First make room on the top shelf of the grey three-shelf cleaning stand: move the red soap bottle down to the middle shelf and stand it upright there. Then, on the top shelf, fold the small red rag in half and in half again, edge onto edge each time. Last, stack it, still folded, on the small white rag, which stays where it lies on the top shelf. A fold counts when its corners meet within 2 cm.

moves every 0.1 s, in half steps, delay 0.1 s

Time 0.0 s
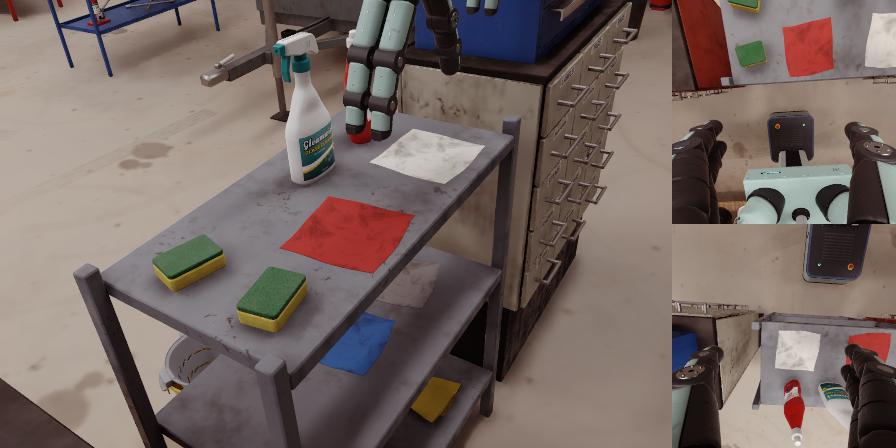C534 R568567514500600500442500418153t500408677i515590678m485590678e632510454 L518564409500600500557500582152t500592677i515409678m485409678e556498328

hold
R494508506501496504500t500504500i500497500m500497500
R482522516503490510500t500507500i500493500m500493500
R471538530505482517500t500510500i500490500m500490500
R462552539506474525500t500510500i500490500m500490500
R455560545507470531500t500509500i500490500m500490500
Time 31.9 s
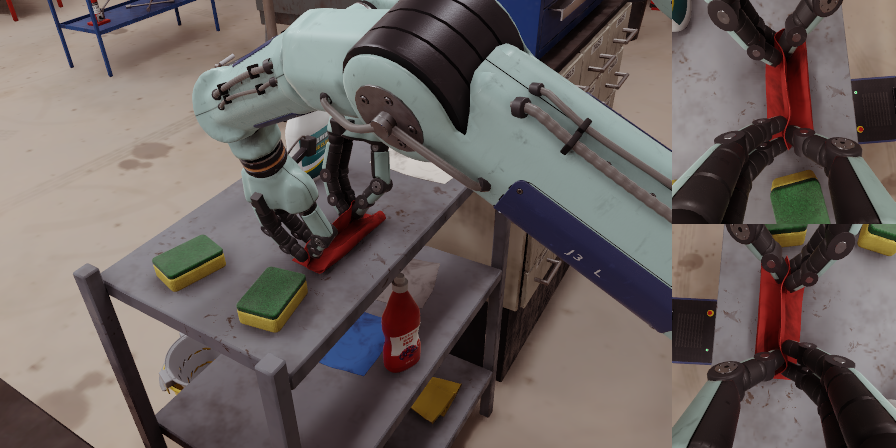C534 R498635461483595475419501558000t500490677i515506679m485506678e580533436 L480636436519595524581499441000t500511677i515495679m485495679e515539352

L500500500501500502500
L502500499
L500500500
Rt500507497i500493497 Li500506497m500506498
Rt500495499i500505500m500508501 Lt500502499i500496499m500496500
Rt500473501i500525501m500527502 Lt500519500i500478500m500481500
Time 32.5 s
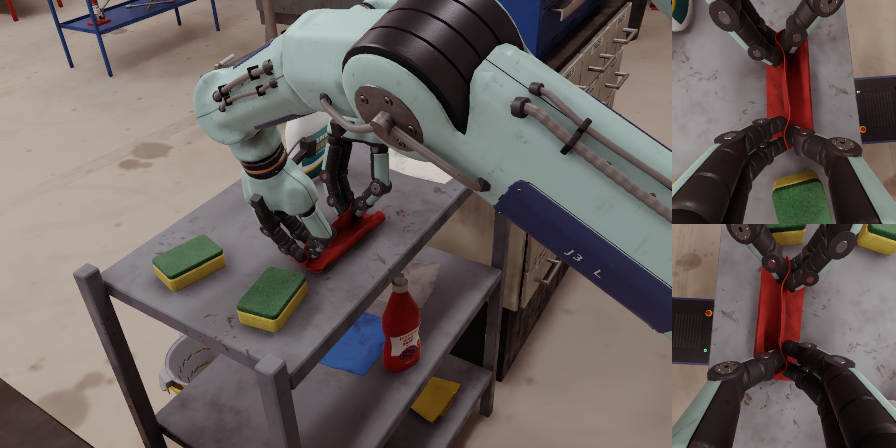C534 R498635461482595475419500558000t500490677i515506679m485505678e580533436 L480636436518595525581500441000t500511677i515495679m485495679e515538351

Rt500458500i500541500m500543501 Lt500528500i500472500m500474500
Ri500534499m500534500 Lt500526500i500477500m500470500
Rt500479498i500523498m500524498 Lt500516499i500480499m500479499
Ri500514499m500512499
Ri500508499 Lm500495500
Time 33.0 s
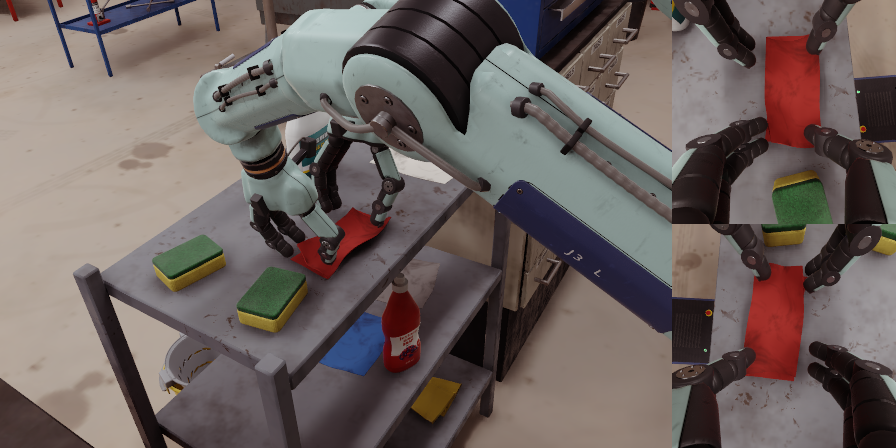C534 R498635461482595475419500558074t500449677i515544679m485546679e580533436 L480636436518595525581500441051t500539677i515467678m485465678e515538351

Lt500501500
hold
Ri500501500
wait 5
R500496500 L500496500
R500476500 L500478500
R500454500 L499456498
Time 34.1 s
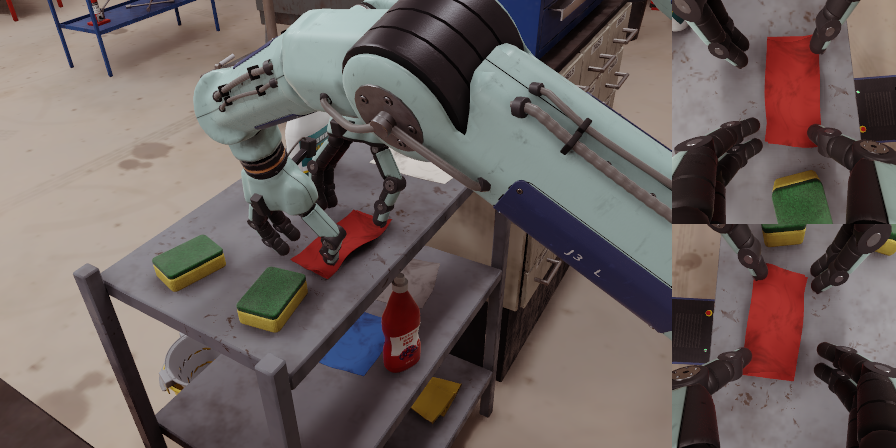C534 R498635461482595475419500558084t500446676i515552678m485552678e580533436 L480636436518595525581500441060t500542676i515459678m485460678e515538351

R498446494502494499500 L501442491
R496454489504484501500 L500440479
R492472481510466499500 L498450453499500502500
R491490478514448498500 L496458426499500504500
R491498471516440499500 L495460407499498504500
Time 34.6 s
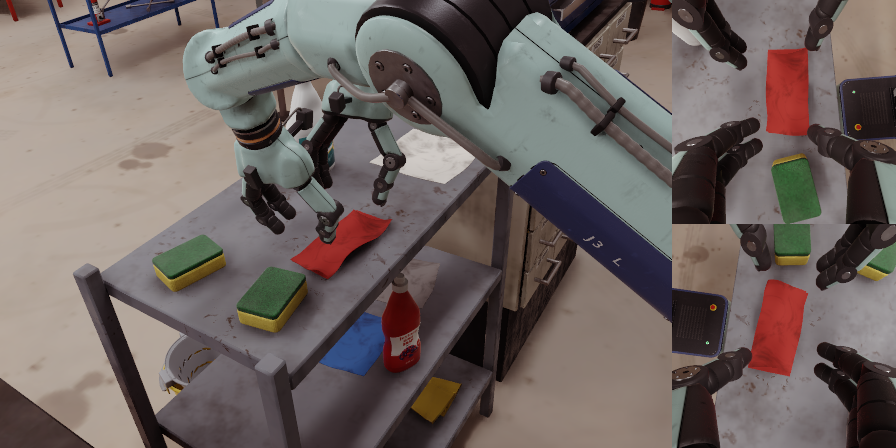C534 R498624460485596477412498547084t500446676i515552678m485552678e582529434 L480622432517595524581500441060t500542676i515459678m485460678e518530346

R491500469518438499500 L495460401497498505500
R491500469518436499500 L499458400497500505500
R488502468518436499500 L498456398497500505500
R489502470519436500500e485502465 L494458399497500503500
R490502467519436500500 L497458401497500503500
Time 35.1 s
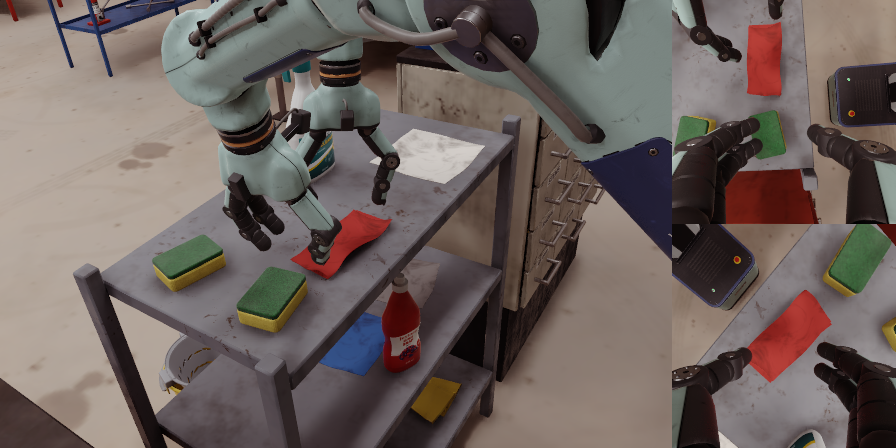C534 R496624453496599486400495496084t500446676i515552678m485552678e577532429 L479613408512596524581504442060t500542676i515459678m485460678e525514325

R494506473516436499500 L496458399497500505500
R494510479515436500500 L497458401497500505500
R496520489508440500500 L497462407495500504500
R498526492502444499500 L496464418497498503500
R499524498500456500500 L497472434497498503500
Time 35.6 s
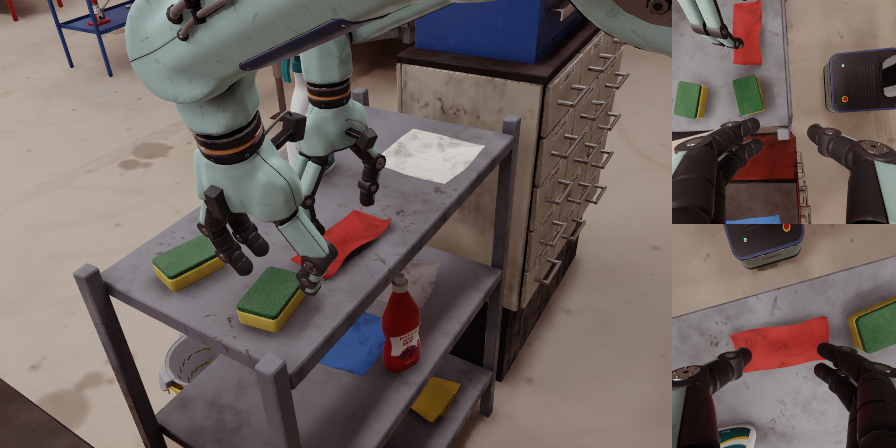C534 R493627446500600500423500436084t500446676i515552678m485552678e575532423 L478601379507597523581508442060t500542676i515459678m485460678e535505306

R500516500500470500500 L498480453
R500508500500484500500 L499490475
hold
hold
hold
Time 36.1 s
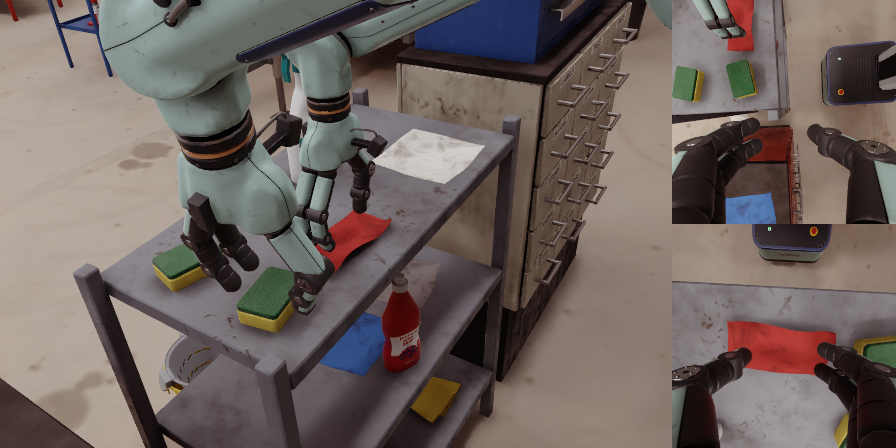C534 R493631446501600500442501419084t500446676i515552678m485552678e575533425 L477596368505597522582508443060t500542676i515459678m485460678e539502300

R500502500
R501514504
R502526506
R504532505
R504530505
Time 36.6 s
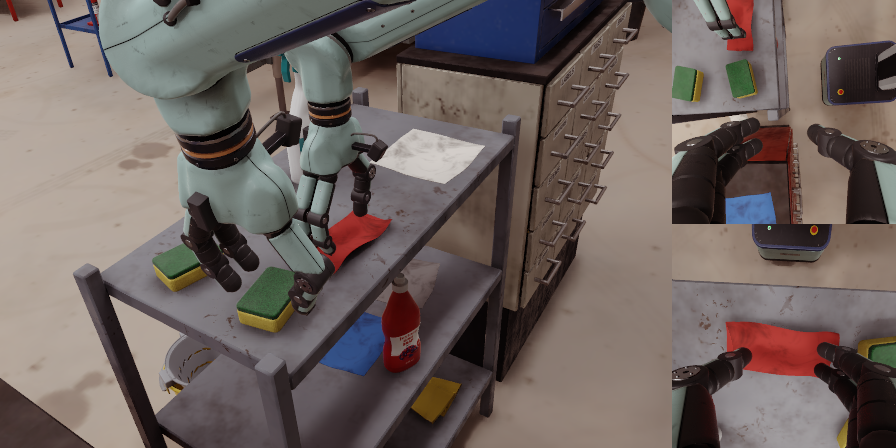C534 R493634446501600500441500419084t500446676i515552678m485552678e574534426 L477596368506598521582508443060t500542676i515459678m485460678e539502300

R503512503
R501496502
R500494500
R500500500
R499504498500508500500
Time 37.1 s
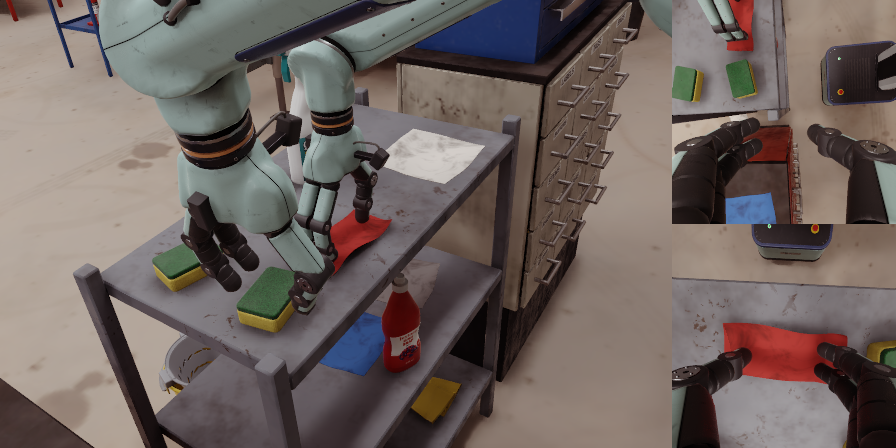C534 R494636447500600500441500419084t500446676i515552678m485552678e574535426 L477596368506598521582508443060t500542676i515459678m485460678e539502300

R501504498501516502500
R503504497501526502500
R505504496500532500500
R505504496500536500500
R505502494500538500500
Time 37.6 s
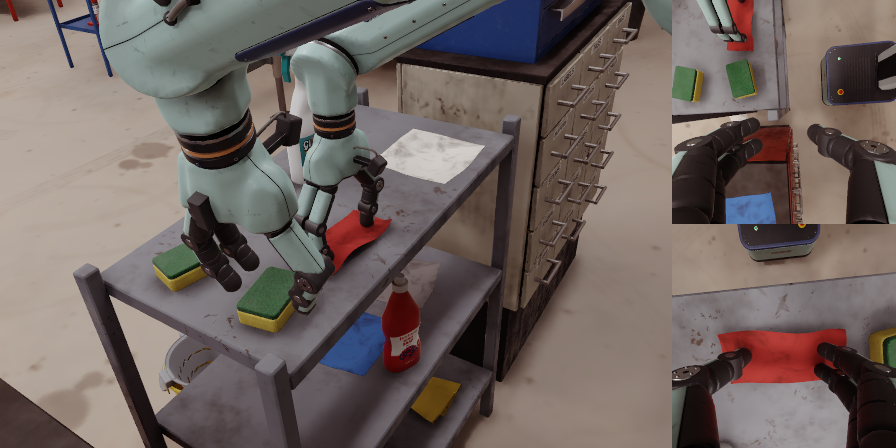C534 R494638446500600500428500431084t500446676i515552678m485552678e574535425 L477596368506598521582508443060t500542676i515459678m485460678e539502300

R505500494500538500500
R505502496500538500500
R505504494500536500500
R505502494500536500500
R505502494500538500500
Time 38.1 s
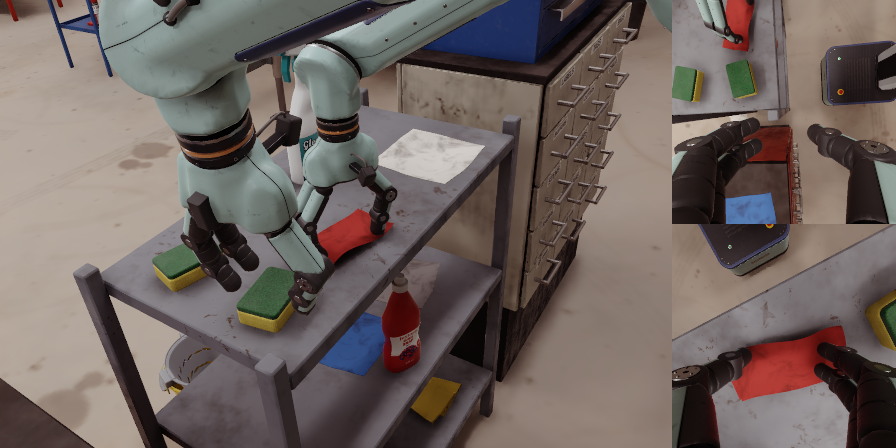C534 R496638445500600501410500457084t500446676i515552678m485553678e574533422 L477596368506598521582508443060t500542676i515459678m485460678e539502300

R505504496500538500500
R505502494500536500500
R507502496499538498500
R505502496499538498500m500499500
R505504496500538500500
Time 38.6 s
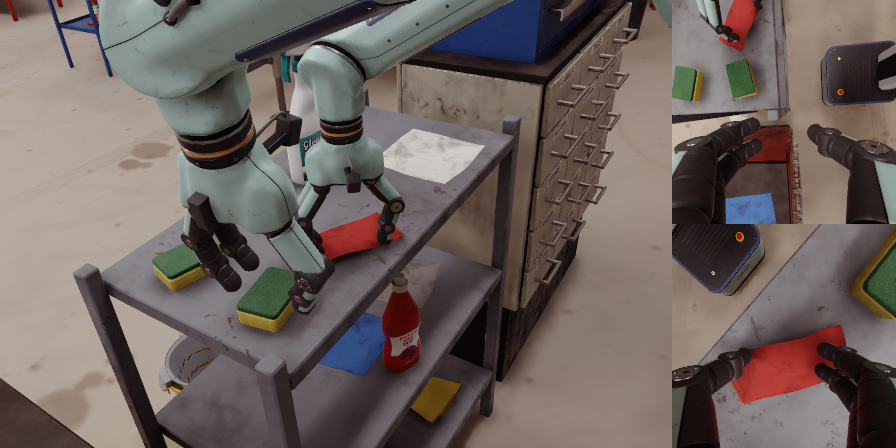C534 R497638444500600500400500494084t500446676i515552678m485553678e574532418 L477596368506598521582508443060t500542676i515459678m485460678e539502300

R505504496500536500500
R507502496499536498500
R505502496499538498500
R505502494499538498500
R505504494499536498500
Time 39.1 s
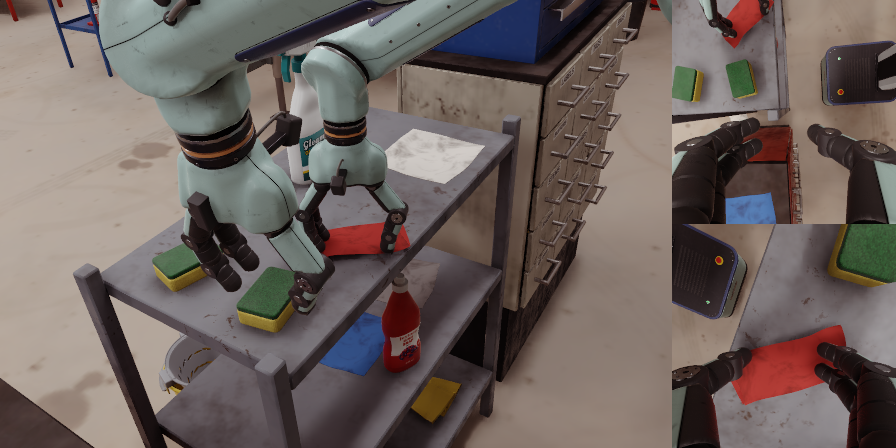C534 R498638443499600500404499529084t500446676i515552678m485553678e574531415 L477596368506598521582508443060t500542676i515459678m485460678e539502300

R505504496500532500500m500498500
R506504498500524500500
R506502498499518498500
hold
hold
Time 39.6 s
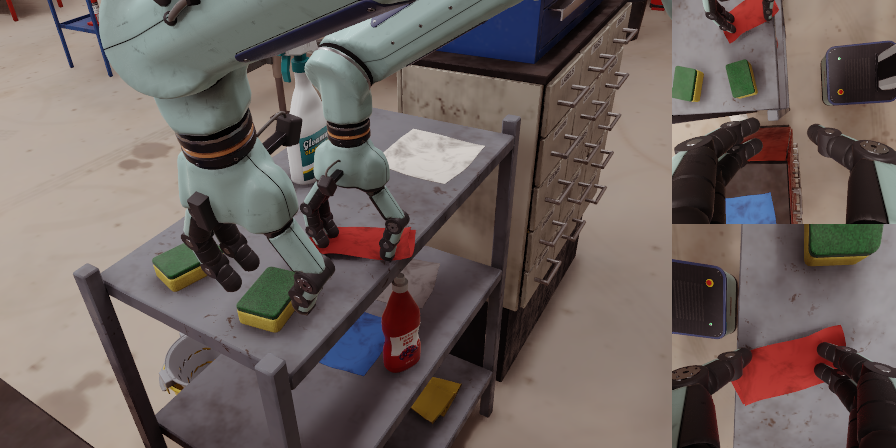C534 R499638442499600501415499553084t500446676i515552678m485552678e574530411 L477596368506598521582508443060t500542676i515459678m485460678e539502300

hold
R500502500499504498500m500499500
R500502500499512498500
R498504501500520500500
R498502501500528500500i500501501
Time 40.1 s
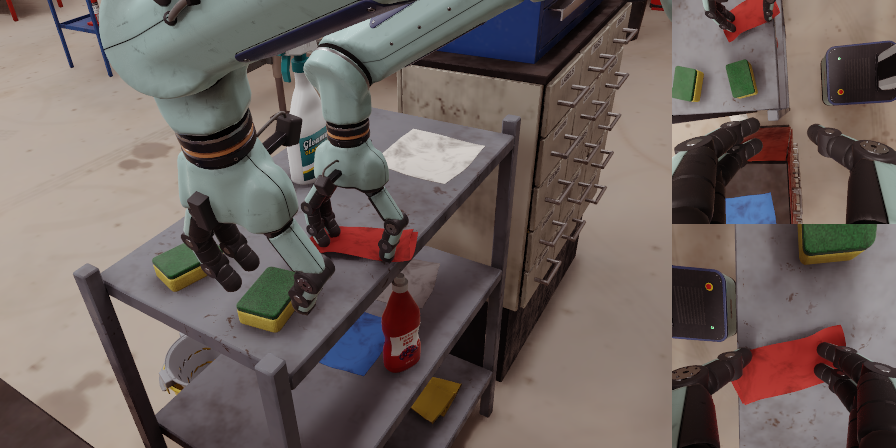C534 R499638442500600501418500557084t500446676i515552678m485552678e573530411 L477596368506598521582508443060t500542676i515459678m485460678e539502300

R498502501498532499500
R498502501498532499500
R499504502499526498500
R501504502500520500500i500501500
R501504502500512500500
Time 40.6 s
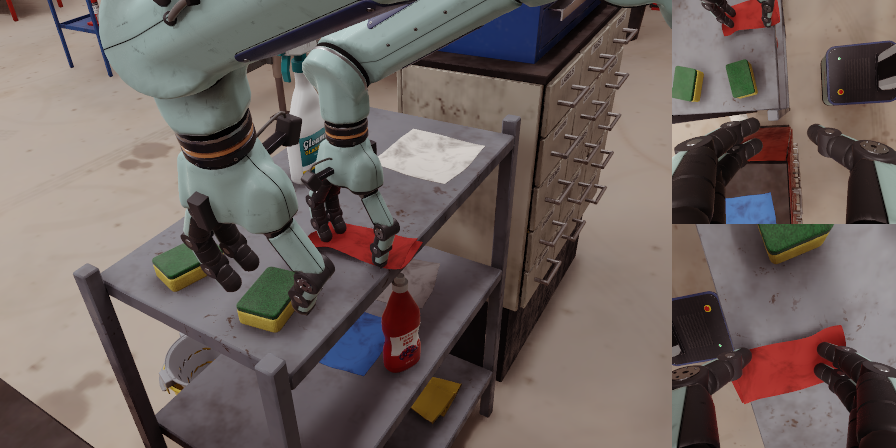C534 R498638442500600501436500577084t500446676i515553679m485552678e572532408 L477596368506598521582508443060t500542676i515459678m485460678e539502300

R501502502499506498500
R500502500
hold
Rm500500501
R502490499t500504500i500497500m500496500
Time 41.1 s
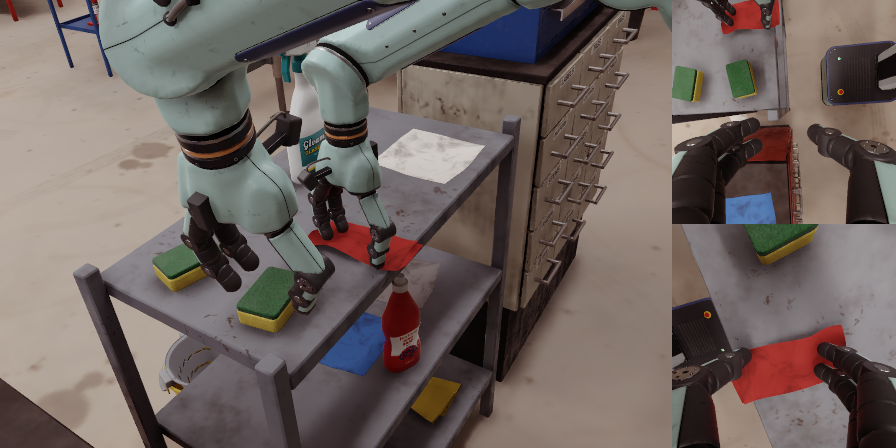C534 R498638442500600501441499581084t500446676i515553678m485552678e572532408 L477596368506598522582508443060t500542676i515459678m485460678e539502300

R502470499t500507500i500493500m500493500
R508458498503496503500t500510500i500490500m500490500
R518462490512492511500t500511500i500489500m500489500
R529476485518490519500t500511500i500488500m500488500
R534488481522488525500t500506500i500493500m500494500e557434439
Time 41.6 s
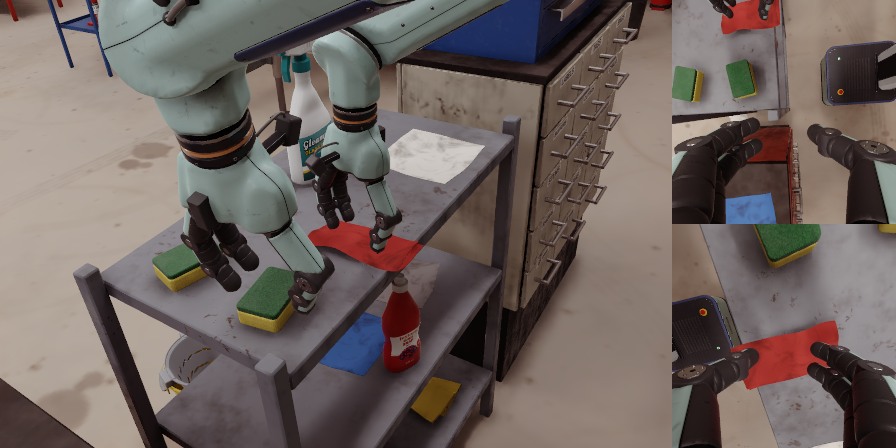C534 R501631441494600506438492578062t500458677i515542678m485541678e577525405 L477596368506598521582508443060t500542676i515459678m485460678e539503300

R537496483524488524500t500503499i500497499
R538498482527488525500t500501500i500498500m500499500
R538500480527486525500t500504500i500496500m500496500
R540500479527486525500t500502500i500498500m500498500
R540500481525486526500t500500501
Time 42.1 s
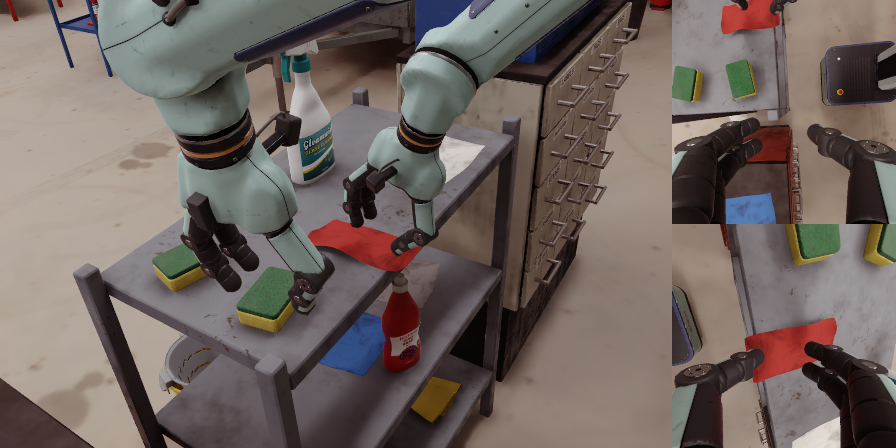C534 R510630436469592525435460565049t500464676i515535678m485535678e592511390 L477596368506598521582508443060t500542676i515459678m485460678e539502300

R537500483525486526500t500501500i500498500m500498500
R533504484525488526500t500503500i500497500
R529508485525488526500t500502500i500498500
R526512488524488524500t500502500i500498500m500498500
R521520494520490519500t500499500i500501500m500499500
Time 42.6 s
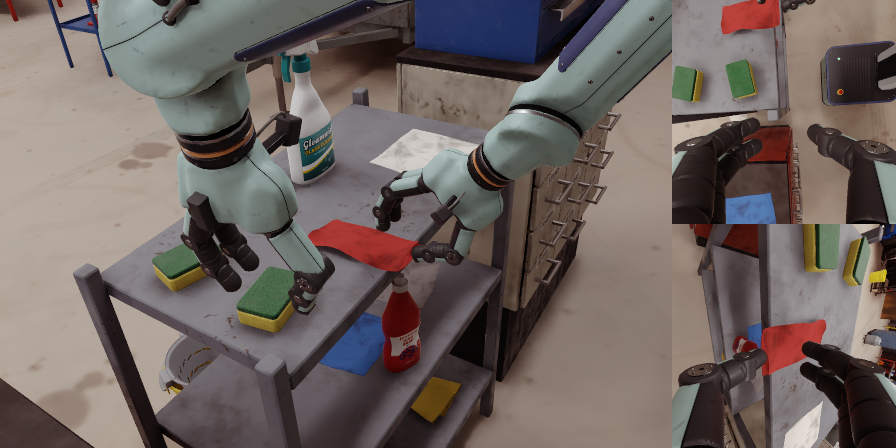C534 R518631432448576538440435548044t500466676i515532678m485533678e599508374 L477596368506598521582508443060t500542676i515459678m485460678e539502300

R506540500512494511500t500499500i500501500
R494556506m500501500
R488554510
R490540507
R495522504t500501500
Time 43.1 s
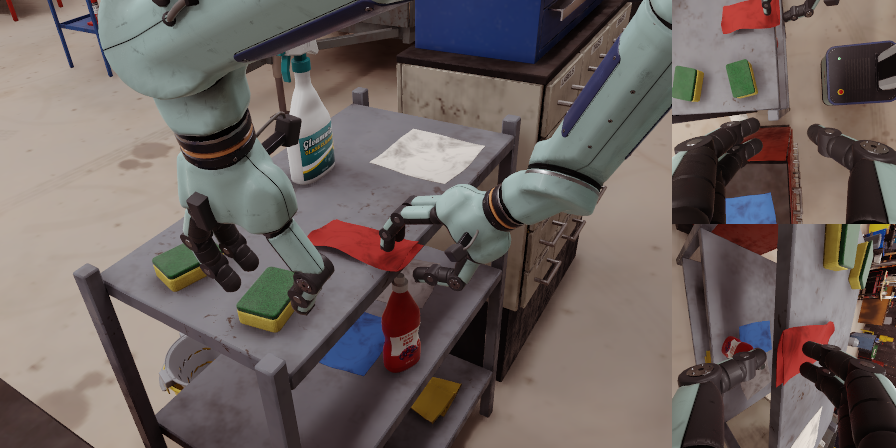C534 R519642433439567542445426539045t500465677i515533678m485533678e589517369 L477596368506598521582508443060t500542676i515459678m485460678e539502300

hold
Ri500499500
hold
R498498501t500502500i500498500m500498500
R493496504t500505500i500495500m500495500
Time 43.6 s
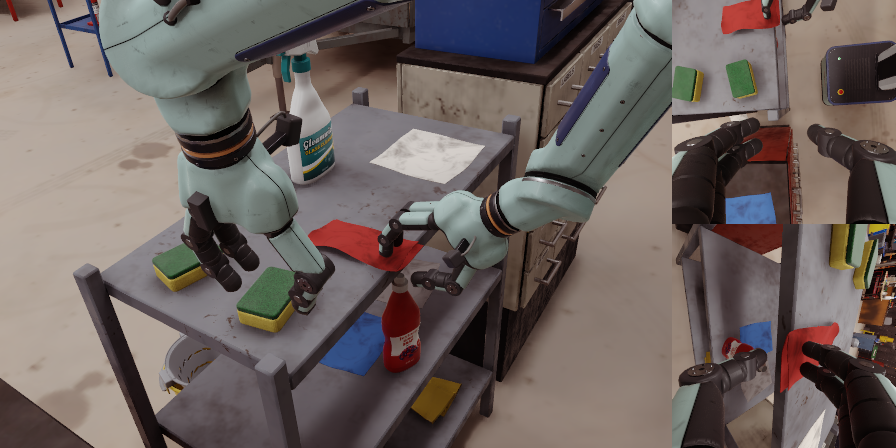C534 R518644433439567542445426539044t500466677i515532678m485533678e587519369 L477596368506598522582508443060t500542676i515459678m485460678e539502300

R488494508i500495500m500495500
R490496507t500505500i500495500m500495500
R493496504t500505500i500495500m500495500
R498496501t500505500i500495500m500495500
R502496499t500505500i500495500m500495500
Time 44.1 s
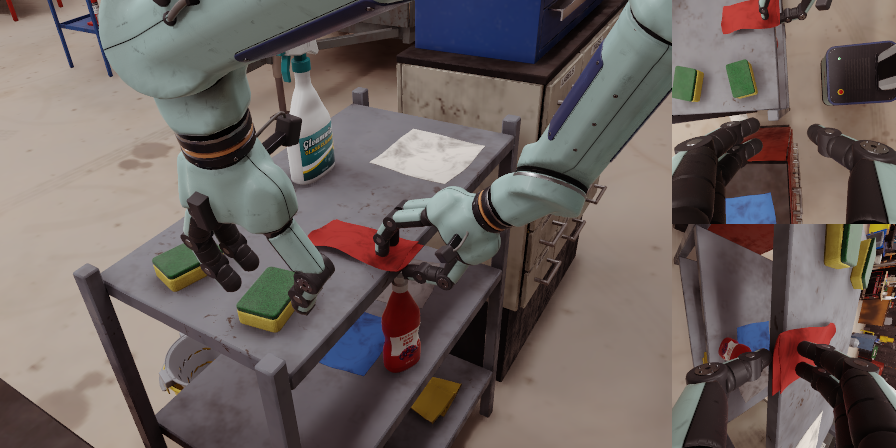C534 R516643435439567542445426539030t500474676i515526678m485526678e587519371 L477596368506598521582508443060t500542676i515459678m485460678e539502300

R504496499t500505500i500495500m500495500
R504496499t500505500i500495500m500495500
R503496497t500505500i500495500m500495500
R503496497t500505500i500495500m500495500
R504494499t500505500i500495500m500495500
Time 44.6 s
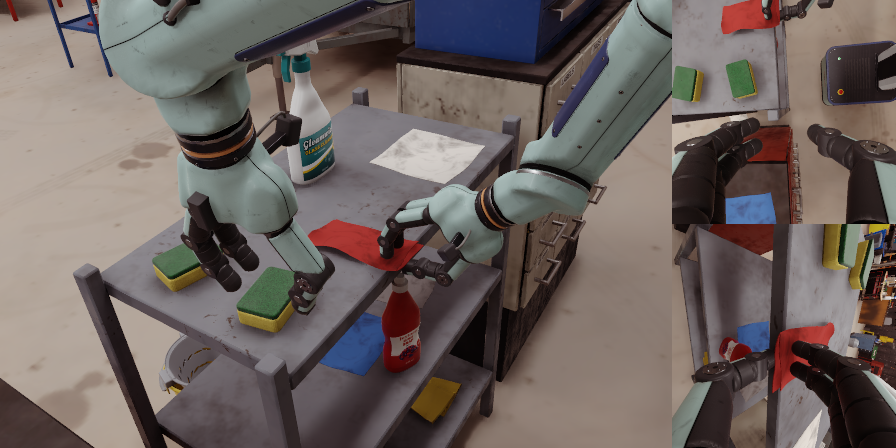C534 R517642434439567542445426539015t500481676i515518678m485518678e588518371 L477596368506598521582508443060t500542676i515459678m485460678e539502300

R504494499t500505500i500495500m500495500
R503496497t500505500i500495500m500495500
R503496497t500505500i500495500m500495500
Rt500505500i500495500m500494500
Rt500505500i500495500m500494500
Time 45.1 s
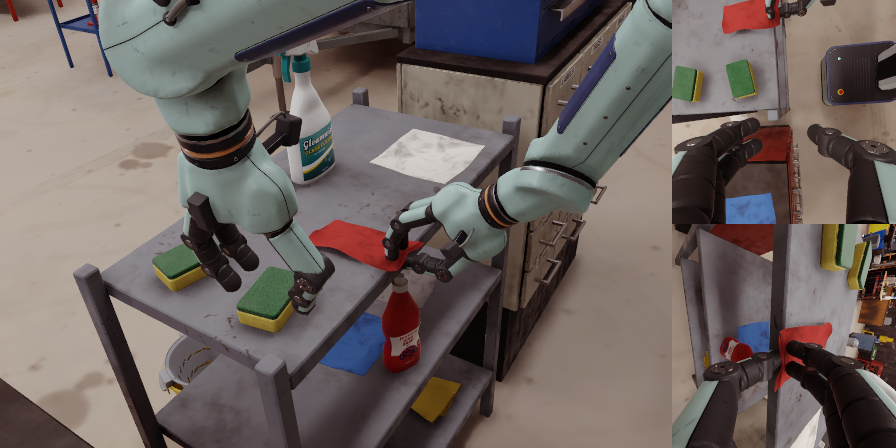C534 R518640434439567542445426538002t500488677i515511678m485512679e589517370 L477596368506598521582508443060t500542676i515459678m485460678e539502300

Rt500506500i500494500m500493499
R500500500499500498500t500502499i500493499m500497498
R497494503496500493500t500504498i500497499m500495498
R493486504490500486500t500508496i500495497m500492497
R490476507485500477500t500511496i500493497m500491497
R488470510481498472500
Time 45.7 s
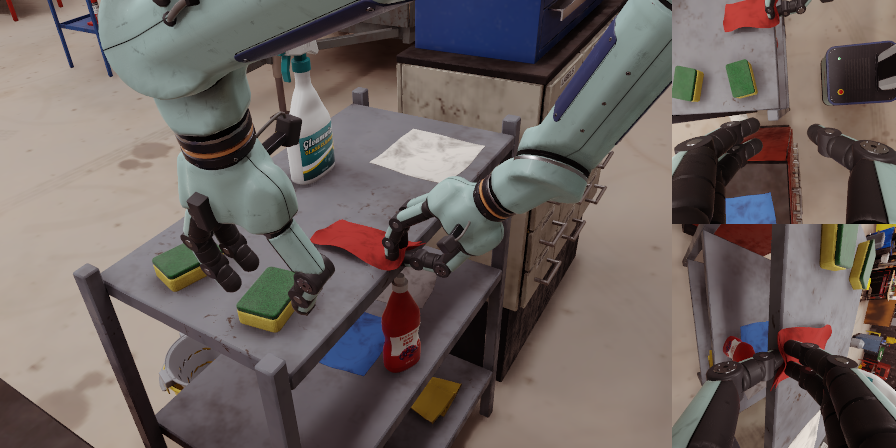C534 R517639434443572540441430541000t500490677i515509679m485510679e591514373 L477596368506597522582508443060t500542676i515459678m485460678e539502300

R485466513479498471500
R483466513479500471500
R479468515481500472500
R476468516481500472500
R472470519481500472500
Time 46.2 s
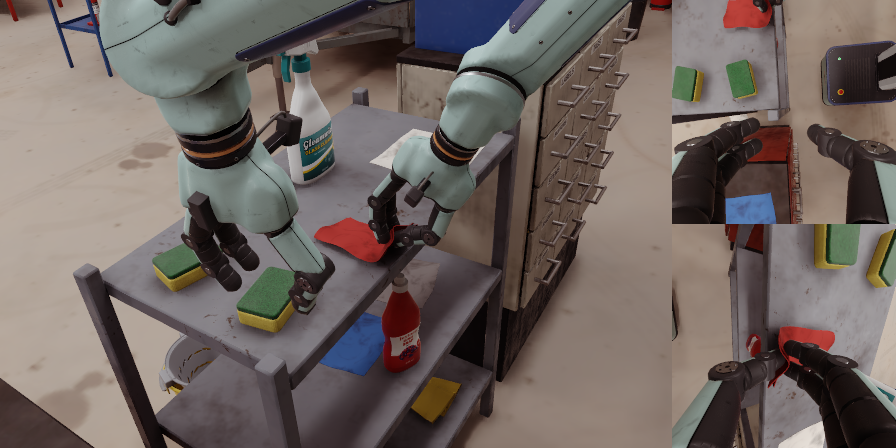C534 R514631437463589525426455550000t500491677i515508679m485508678e597506393 L477596368506597522582508443060t500542676i515459678m485460678e539502300

R471474521481500472500
R469480522481500472500
R465486523481500472500
R465492523481500472500
R469500522480500475500
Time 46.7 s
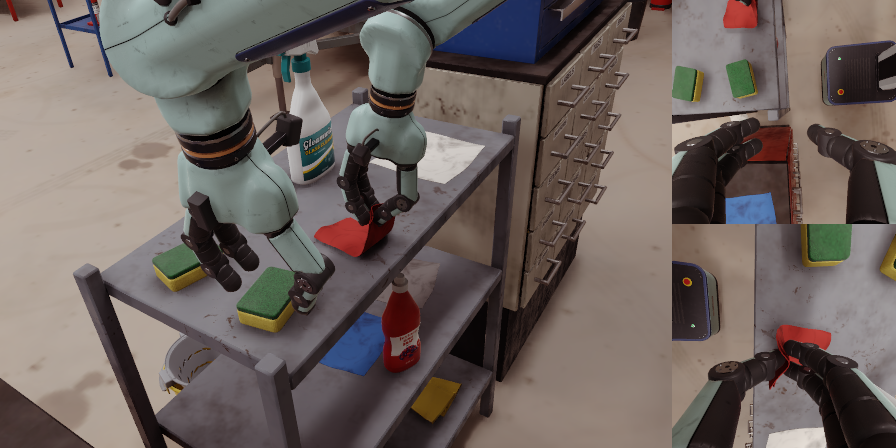C534 R506625442487599510418484555000t500491677i515508679m485508678e588514407 L477596368505598522582508443060t500542676i515459678m485460678e539502300

R472504519482500476500
R472510519485500477500
R468514520487500483500
R469518522490500488500
R469520522493500492500
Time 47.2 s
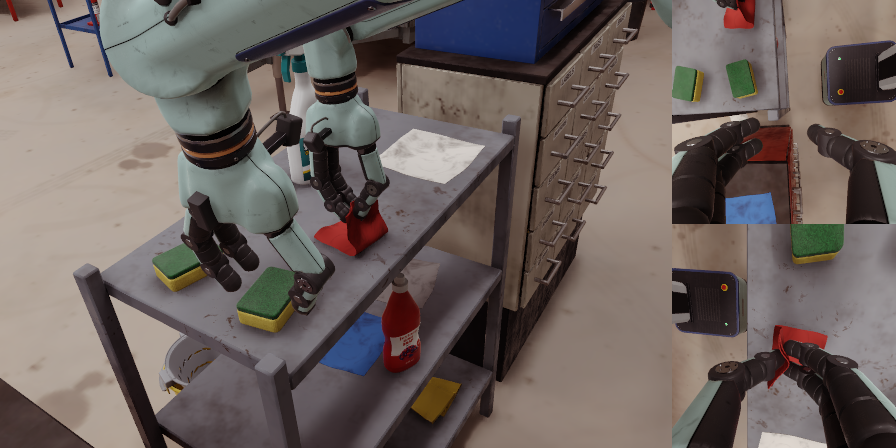C534 R498626447508600495418510556000t500491678i515508679m485508678e572534418 L477596368505598522582508443060t500542676i515459678m485460678e539502300

R477516515
hold
hold
hold
hold
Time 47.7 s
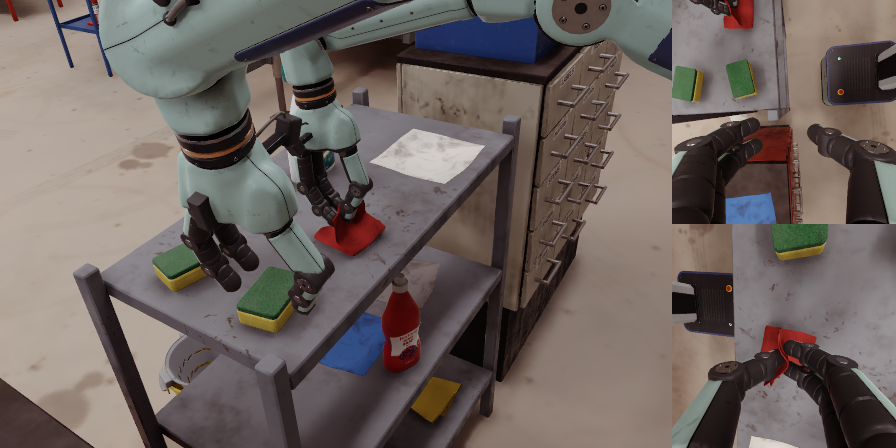C534 R494629450512599492418515555000t500491678i515508679m485508678e567545423 L477596368506598521582508443060t500542676i515459678m485460678e539502300

R499506504503508503500
R499510509506514506500
R500514513509518510500
R500518515510518512500
R496522516508512512500
